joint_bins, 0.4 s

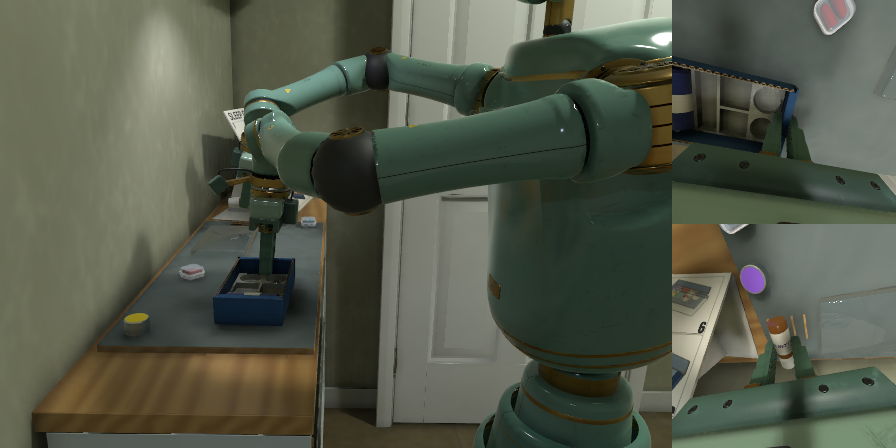R joints 119 47 -125 83 -114 77 -166, 615 -382 76, 23 -19 -95, 1 98 -19, 22. L joints 89 3 -84 76 109 -111 106, 528 -37 43, 7 0 -100, -4 -100 0, 9. Torso joints 253. Base. Camera 424 818 349, -1 -96 -26, -100 1 1

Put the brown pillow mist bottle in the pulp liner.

128 128 128 128 128 128 128 37 127 128 128 126 127 129 126 15 128 128 128 128
